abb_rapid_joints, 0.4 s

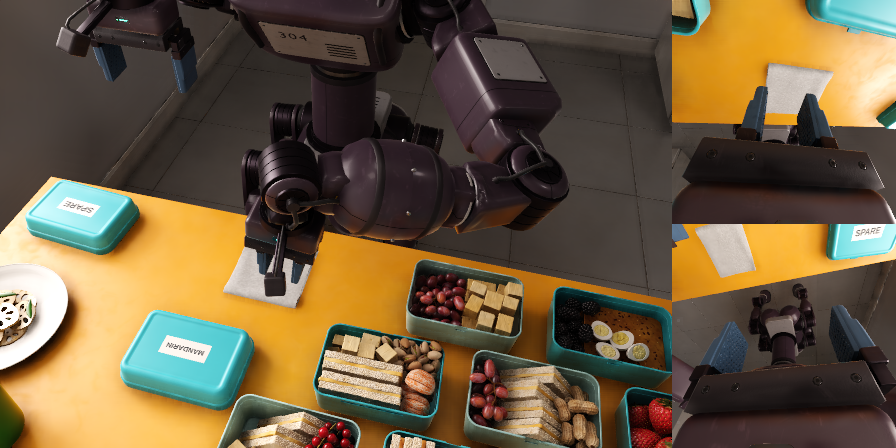R joints 150 70 -81 109 -61 97 -106, 625 -114 332, 0 0 -100, 0 -100 0, 94. L joints 101 52 -47 99 83 -102 67, 728 89 117, -1 -12 -99, 1 -99 12, 36. Torso joints 83. Camera 1205 296 754, -66 -18 -73, -26 97 0
T_ROB_R: MoveAbsJ [149.8,69.7,-81.4,109.4,-60.8,97.4,-106.2], vmax, fine, tool0;
T_ROB_R: g_MoveTo 94.0;
T_ROB_L: MoveAbsJ [100.8,51.7,-46.7,99.3,83.0,-101.6,66.6], vmax, fine, tool0;
T_ROB_L: g_MoveTo 36.2;
Set_torso [82.7];

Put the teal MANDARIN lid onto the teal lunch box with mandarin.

T_ROB_R: MoveAbsJ [149.7,69.7,-81.4,109.4,-60.8,97.3,-106.3], vmax, fine, tool0;
T_ROB_L: MoveAbsJ [110.4,39.2,-56.7,85.5,79.9,-101.3,68.4], vmax, fine, tool0;
